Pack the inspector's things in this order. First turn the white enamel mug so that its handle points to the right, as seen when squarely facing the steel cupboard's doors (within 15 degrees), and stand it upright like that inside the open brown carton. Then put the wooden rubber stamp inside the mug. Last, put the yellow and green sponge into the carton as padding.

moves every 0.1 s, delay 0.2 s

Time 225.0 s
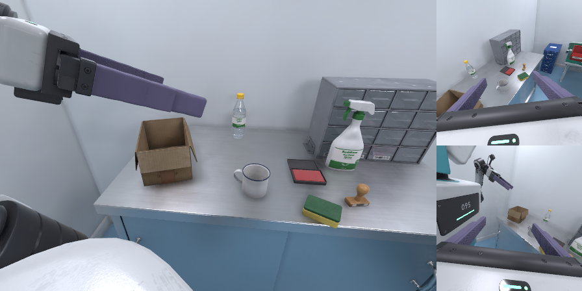C530 R556540258431514571572497569128e593589164 L485523329575542551556500417128e389553309

hold
L503505503498502504500
L507513507496505511500
L510517510496506515500
L510518511496506516500
L509518510496507516500
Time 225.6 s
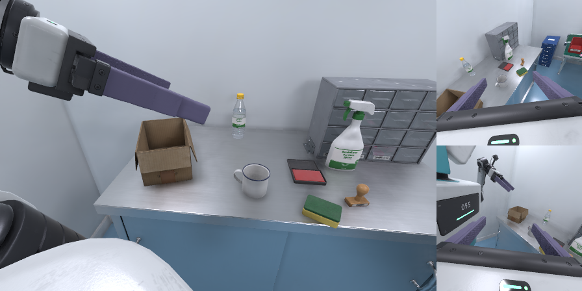C530 R556540258431514571572497569128e593589164 L487527331572552546552502415128e390549312

L509518510497507516500
L509518512498507516500
L510519513499507516500
L511520513500508516500
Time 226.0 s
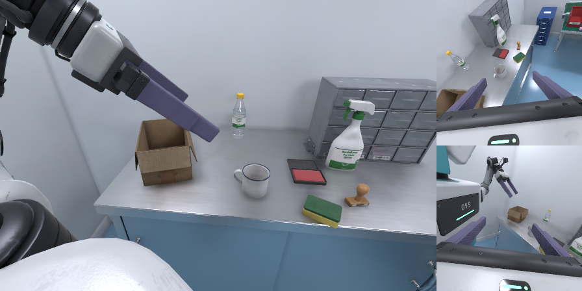C530 R556540258432514571572497569128e593589164 L491535335562570535541509409128e398541324

L512520514501509515500
L512521516501510514500
L513522517502510514500
L514523518504511513500
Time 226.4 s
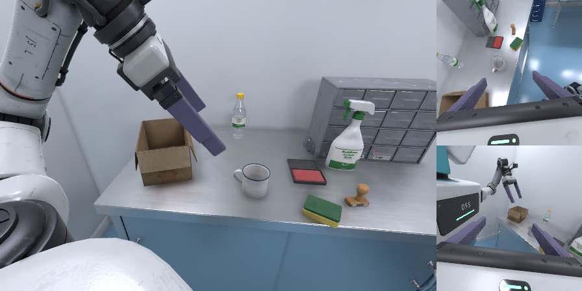C530 R555540258432514571572497569128e593589164 L496543341548583528525517405128e410539336

L516524519505512513500
L516524520505513512500
L517524521506513511500
L517524522506513509500
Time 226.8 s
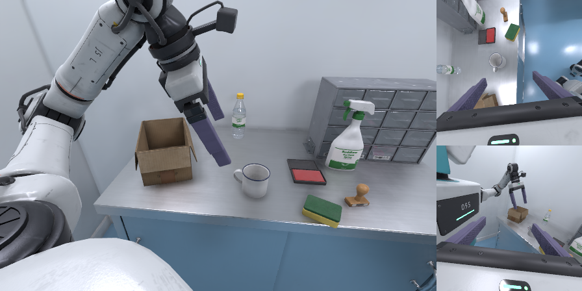C530 R556540258432514571572497569128e593589164 L503554350534591525504525403128e422540344

L518524522507513508497
L518524523507514508500
L519525523506515509500
L520525523506515508500e515505505
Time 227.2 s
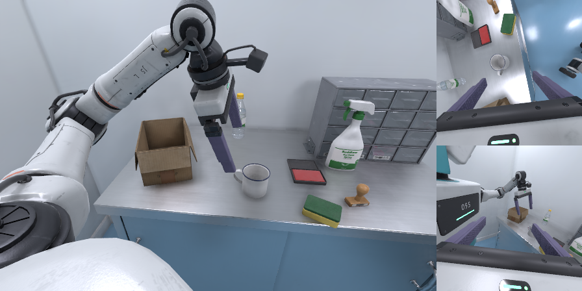C530 R556540258432514571572497569128e593589164 L511566361525593527476533409128e432544348

L520525523505515507500
L519524523504515508500
L519525522502515508500
L519525521501515508500
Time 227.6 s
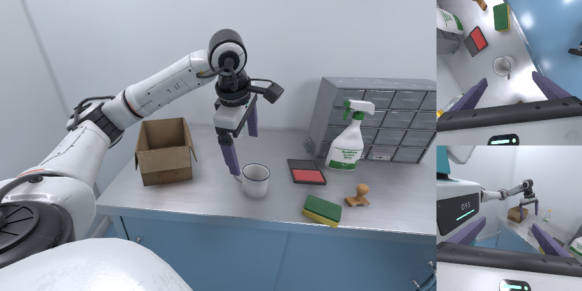C530 R556540258432514571572497569128e593589164 L520577371519594528452534419125e440547351

L518524520499515509500
L516522518498513509500
L514519516499511508500
L510512511500508505500
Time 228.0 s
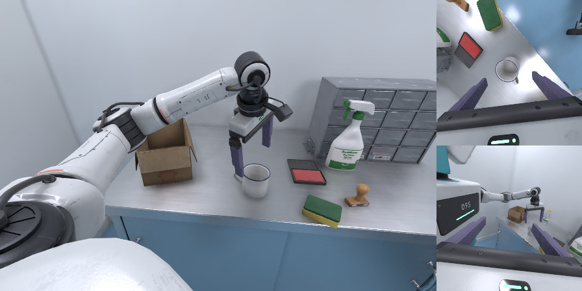C530 R556540258432514571572497569128e593589164 L527587378513596523433526430125e448550352

L504504505
hold
hold
L501500500500500500500
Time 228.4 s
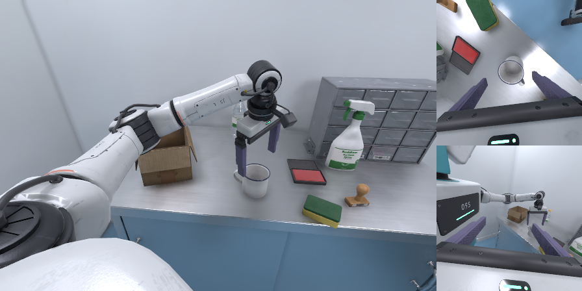C530 R556540258431514571572497569128e593589164 L530591382508597522425520437125e455551353

hold
L500501500499500501500
L501508501495499505500
L502518502491499509494
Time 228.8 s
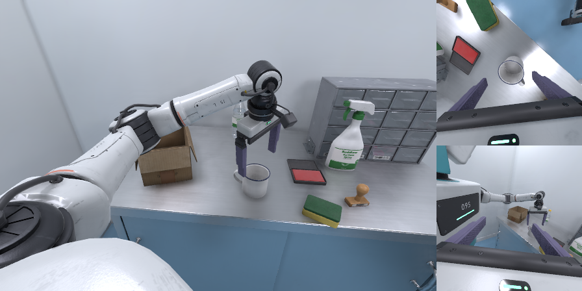C530 R556540258431514571572497570128e593589164 L530592382508597521425520437125e456551353

L501527502491500510500
L500532502493500508488
L499532502497500505500
L499529502499500502485
